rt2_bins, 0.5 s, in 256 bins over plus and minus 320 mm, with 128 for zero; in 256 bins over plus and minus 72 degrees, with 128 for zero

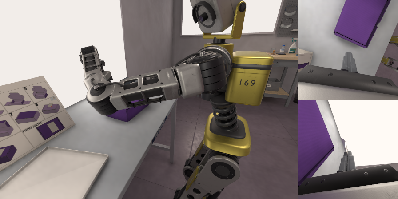R 511 -163 154, 99 -8 -14, 14 -1 99, 0. L 525 122 171, -1 -24 -97, -99 -15 5, 0. Base. Camera 10 643 438, 42 -82 -40, -90 -44 -3

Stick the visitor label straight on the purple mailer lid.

0 115 166 124 128 128 127 254 128 128 128 128 128 128 255 128 128 128
